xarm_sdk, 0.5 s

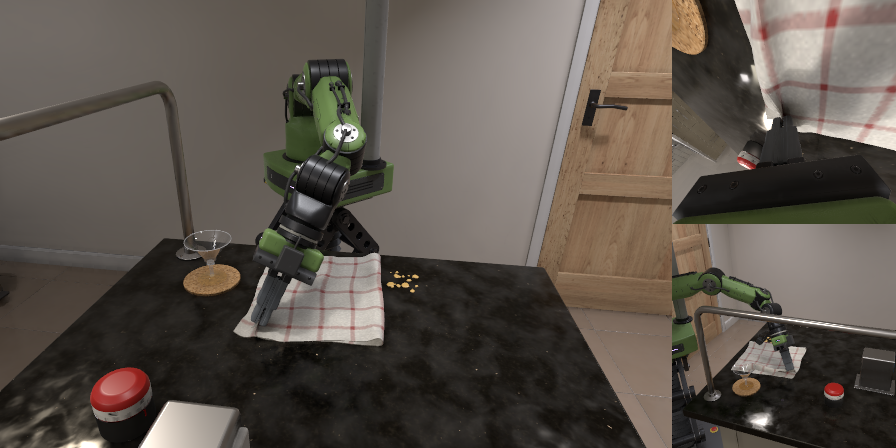R 433 473 928, 56 6 -83, -71 55 -44, 2. Camera 683 976 1340, -55 -72 -42, -79 61 1
arm.set_servo_cartesian([433.0, 472.7, 928.3, -152.1, 20.5, -117.5])
arm.set_gripper_position(22)

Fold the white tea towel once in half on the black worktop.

arm.set_servo_cartesian([442.0, 465.1, 934.9, -149.9, 20.6, -116.7])
arm.set_gripper_position(317)
